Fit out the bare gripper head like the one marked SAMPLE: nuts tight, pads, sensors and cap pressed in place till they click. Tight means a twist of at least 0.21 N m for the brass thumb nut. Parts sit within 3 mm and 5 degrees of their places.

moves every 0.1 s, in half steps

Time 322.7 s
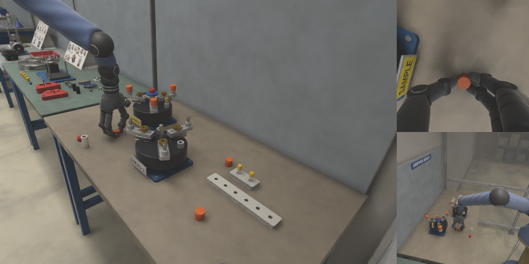C529 R413630477500600500454500411022t500476677i515523678m485518678e320482473

Rm500496500
Rm500495500
Ri500499500m500499500
R498494499t500509497i500493498m500495498
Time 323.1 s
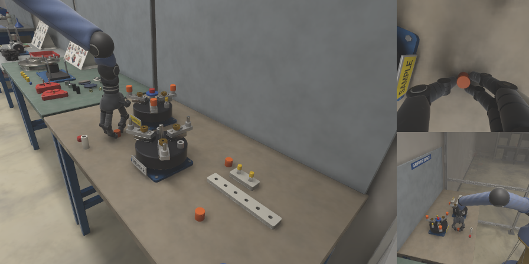C529 R413630477500600500454500411020t500476677i515523678m485514678e320482473

R500478497t500513495i500490497m500492496
R502458494t500514495i500489496m500491496
R510432482t500514495i500487496m500490496
R519416469t500516493i500485494m500489495
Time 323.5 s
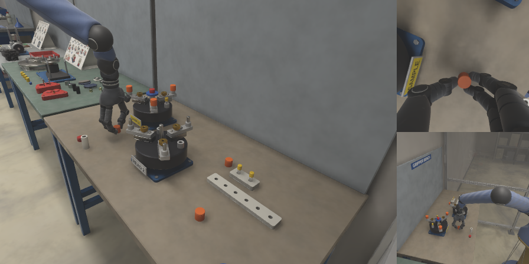C529 R414624476501600500454500411015t500480675i515522678m485512677e319477471

R527410455499500502500t500516494e521448468
R538410446t500518492i500482493m500490495
R544414438t500521491i500480492m500488495
R547422432497500500500t500523489i500478491m500487494
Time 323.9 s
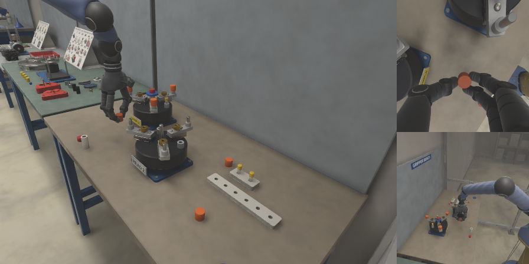C529 R422604465500600500454500411013t500480675i515522678m485510676e322466463

R549428426496500502500
R552434426t500524489i500477491m500486494e550466469
R552444426e554472473
R548458428497500500500e552482478
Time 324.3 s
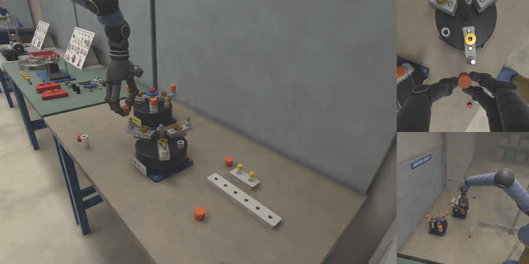C529 R433590449499600498454498411012t500481675i515522678m485510676e331458456

R535484446
R521504468
R507506488
Rt500518492i500480492m500491496
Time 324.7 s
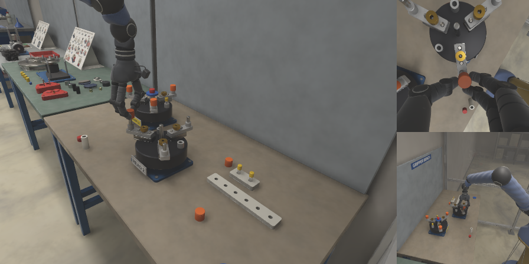C529 R439590441499600497454497411012t500481675i515522678m485509676e337457455

Rt500515494i500482493m500493497
Rm500493498
R497498497
hold
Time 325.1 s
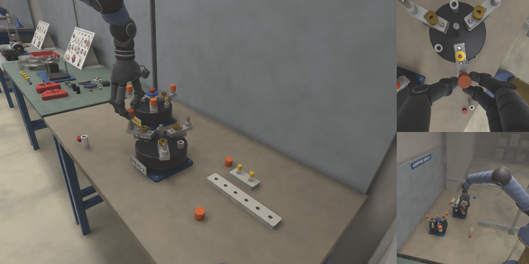C529 R439590441499600497454497411013t500481675i515522678m485510676e337457455

hold
R497498497
hold
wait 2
R496502505497500500500
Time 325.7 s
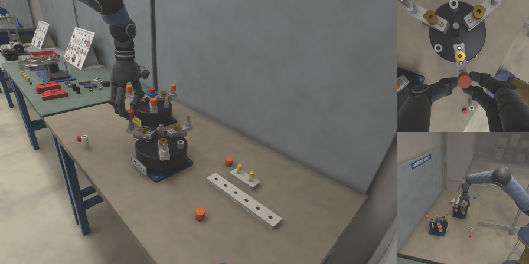C529 R439590441499600497454497411013t500480675i515522678m485510677e337458456

R494510508
R494516508
R496516502
R498508499
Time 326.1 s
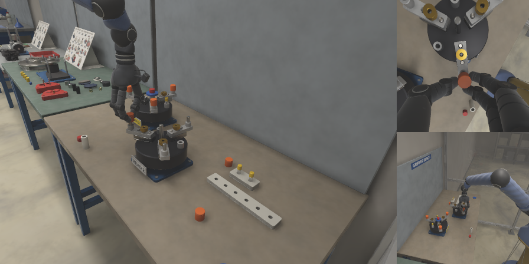C529 R438594443499600496454496412013t500480675i515522678m485510677e337460458

hold
hold
R497504497t500520492i500478492m500490496
R498512499t500516494i500481493m500493497
R498514499
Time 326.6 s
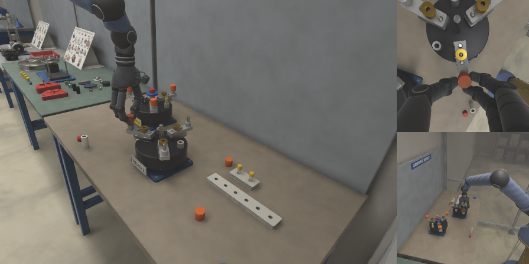C529 R438595443499600496454496411013t500481675i515522678m485510676e337461458

R498512499
R497512497t500517493m500492497
R497514497t500516494m500493498
R498518499t500518492i500479492m500492497
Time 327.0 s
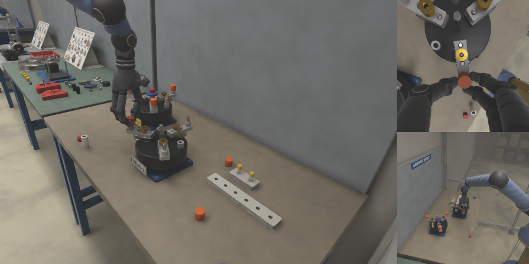C529 R438597443499600496454496411013t500481675i515522677m485510676e338463459

R498522499t500522490i500481493m500487493
R498522499t500524488i500478492m500485492
R500518497
R498510496t500522490
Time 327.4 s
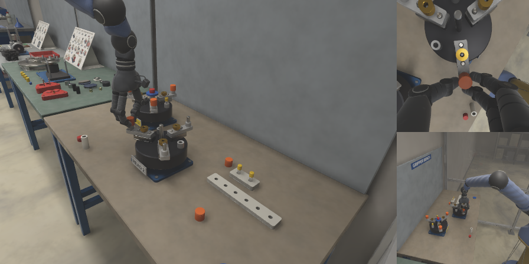C529 R438598443500600495454496411011t500483674i515523677m485508675e338464460

R498500496m500486494
R498492496e508494494
R498488496e506490492
R498488496
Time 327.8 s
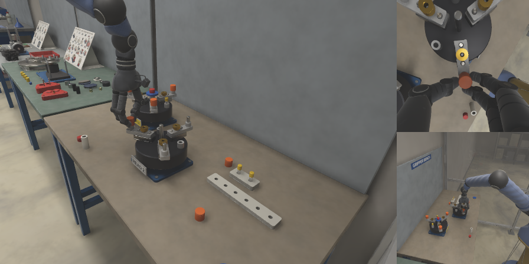C529 R438598443499600495454495411011t500482674i515523677m485509676e338462459

R498488496
R498488496
hold
Rt500518493i500483495m500489495
R498488496t500506498i500494499m500497499
R498486496t500499500i500501500m500501500
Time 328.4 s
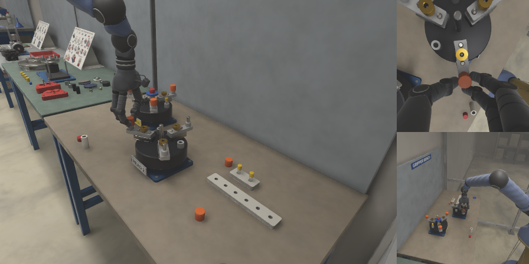C529 R438597443499600496454496411012t500481675i515523678m485508676e338462459

Rt500498500i500502500m500502500
Rt500498499i500503499m500504499
R500490497t500497499i500504499m500504499
R503490497t500487500i500511500m500520501
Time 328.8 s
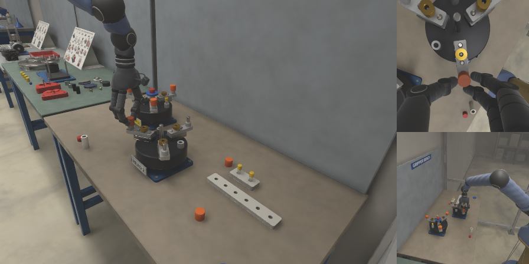C529 R438596443499600496454496411019t500478675i515526678m485512676e338461458

R505482491t500485501i500508500m500525501
R514472480t500490501i500504500m500527501
R533472457501504498500t500497501m500511501
R553478434m500501501
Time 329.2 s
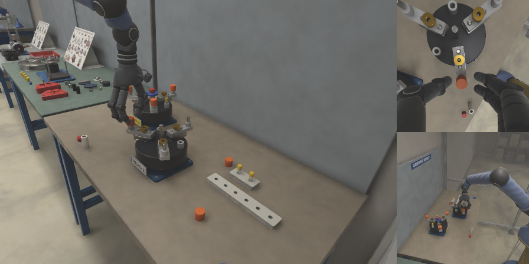C529 R440592440499600496453496412048t500465676i515533678m485536677e341459456

R565486419502506501500m500495500e584494471
R571492416502506501500m500496500e591496467
R572496414501506498500e591502469
R569496415500506497500e590508471
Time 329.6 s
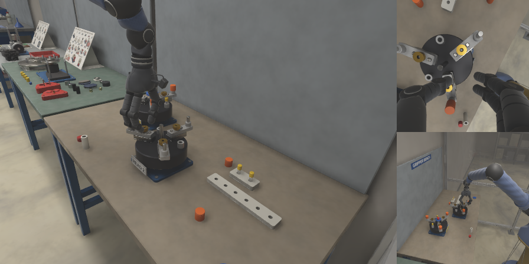C529 R457590421499600497449497414045t500466677i515533678m485533678e358458449

R568500416501506498500e591512467
R569506415501506498500e595516462
R571510413501506498500e594518459
R569514415501506498500e594520456
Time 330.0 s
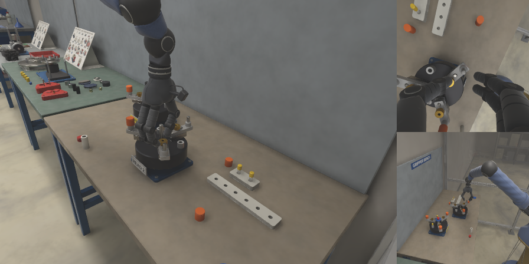C529 R472592403499600498445498416045t500466677i515533678m485533678e377459441

R568520416500506497500e593526455
R570524417500504497500
R567530418500504497500
R564540421501506498500
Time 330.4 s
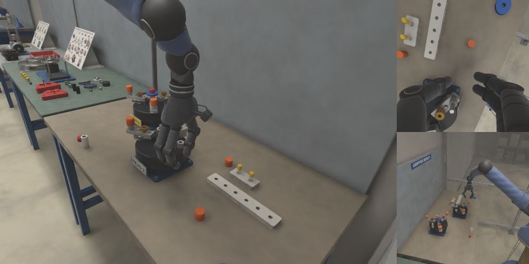C529 R488598386499600499443498418045t500466677i515533678m485533678e395464431

R559552427501506498500
R554562433
R541570448501504496500e573554462
R528574464e561552471
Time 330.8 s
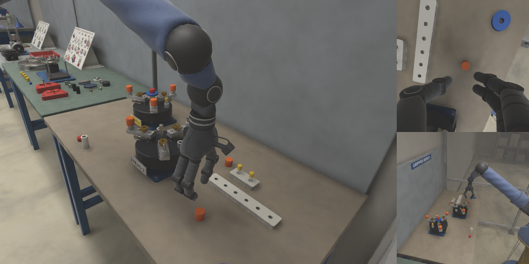C529 R499611372499600499440499420045t500466677i515533678m485533678e412473422

R514562480
R505542491
R498518499
hold
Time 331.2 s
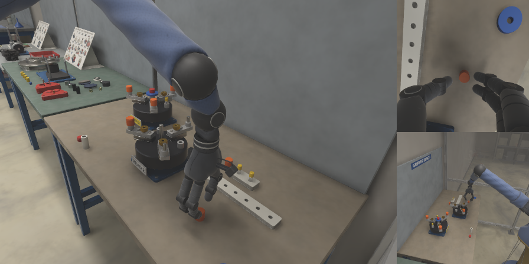C529 R502622369500600499439500421045t500466677i515533678m485533678e418480420

R496496499
hold
R498500499t500504500i500497500m500496500
R498512499t500505500i500496500
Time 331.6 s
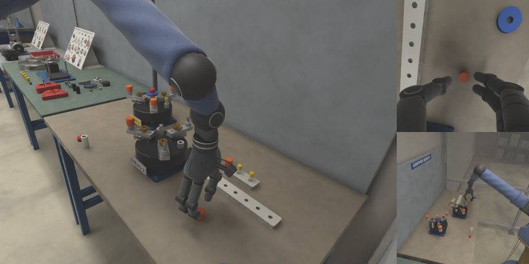C529 R502622369500600499439500421044t500466677i515532678m485533678e418480420

R497524497t500505500i500496500m500496500
R497528497t500505500i500496500m500496500
R497526497t500505500i500496500m500496500
R497518497t500505500i500496500m500496500
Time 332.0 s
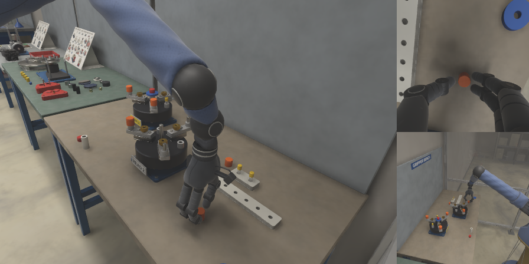C529 R502628369500600499439500421033t500473676i515528678m485528678e420483421

R497512497t500505500i500496500m500496500
Rt500505500i500496500m500496500
Rt500505500i500496500m500496500
R497496500t500505500i500496500m500496500
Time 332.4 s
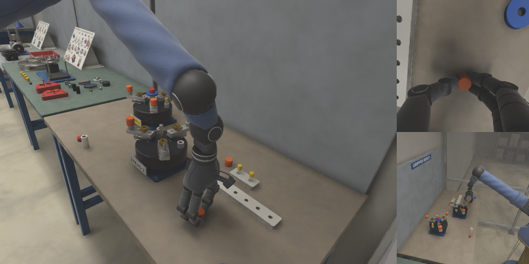C529 R502630369500600499439500421022t500479677i515523678m485523678e420485421

Rt500505500i500496500m500496500
Rt500499500i500501500m500496500
Rt500505498i500497499m500497499
Rt500515493i500488496m500490496
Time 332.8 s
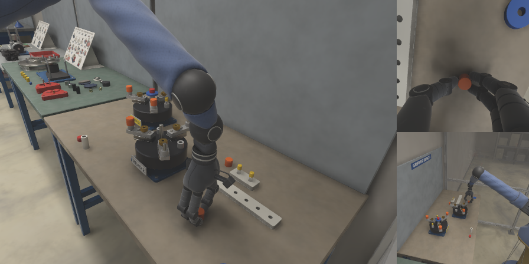C529 R502630369500600499439500421020t500479677i515523678m485520678e420485421

Rt500521491i500484495m500487495
Rm500487495
hold
Ri500485494m500487495
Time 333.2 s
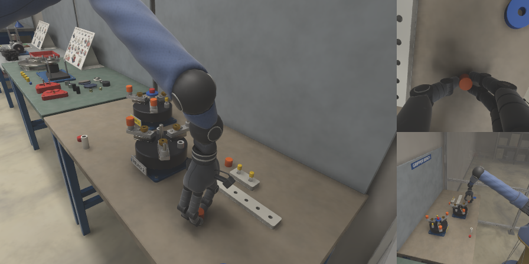C529 R502630369500600499439500421016t500482676i515522678m485520677e420485421

R498494499
Ri500484494
hold
hold
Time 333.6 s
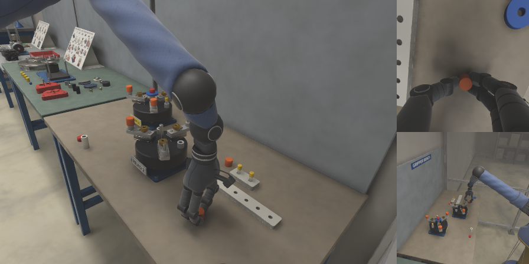C529 R502630369500600499439500421016t500482676i515522678m485520677e420485421

R494478500
R492458504
R483434517
R473420529499500502500e463456510
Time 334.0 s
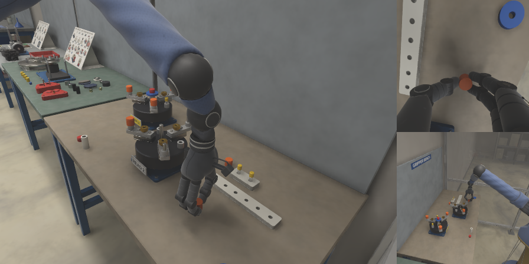C529 R499620372501600499439500421016t500482676i515522678m485520677e416480422

R461412546t500519492i500484494m500486495
R453414552499500502500t500521490i500481493m500484494
R450418560499500502500t500524489i500479492m500482493
R447422563497500503500t500525488m500481492
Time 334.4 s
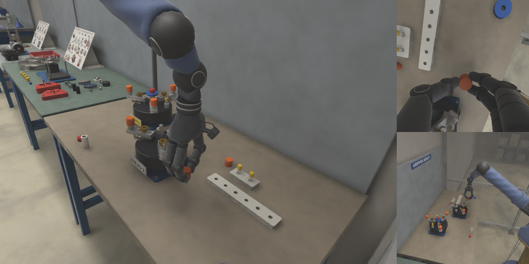C529 R491605382500600499439499421016t500483676i515522678m485520677e401468429

R446426564
R445432566i500478491e431460523
R443440567497500503500e432464521
R446454564e441476524
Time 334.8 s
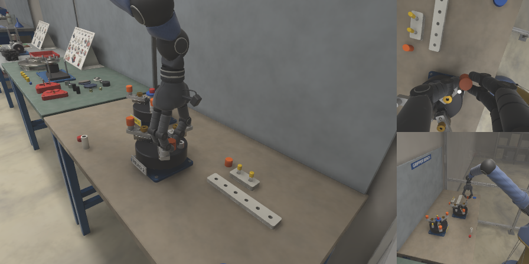C529 R478590398499600497439497421015t500483676i515522678m485519677e383458436

R460478547
R474500531t500522489i500480492m500483493
R488508511t500518492i500483494m500486495
R496502502t500516493i500484494m500487495
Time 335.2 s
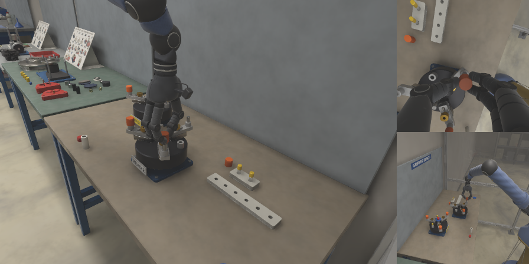C529 R474590404499600497439496421016t500483676i515522678m485520677e376457440

hold
Rt500517493
hold
hold
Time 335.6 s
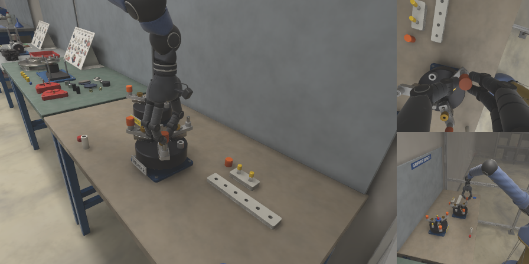C529 R474589404499600497439497421016t500482676i515522678m485519677e376457440

R500504500
R502512501499500502500
R500516500
R498516499
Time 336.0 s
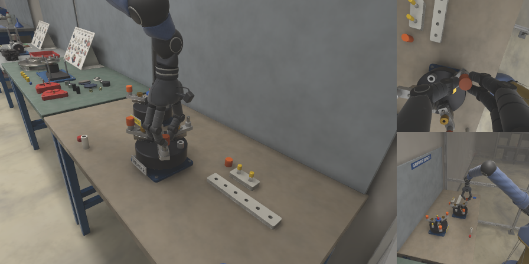C529 R475592404498600496439495421016t500482676i515522678m485519677e378459440

hold
hold
hold
R498504499
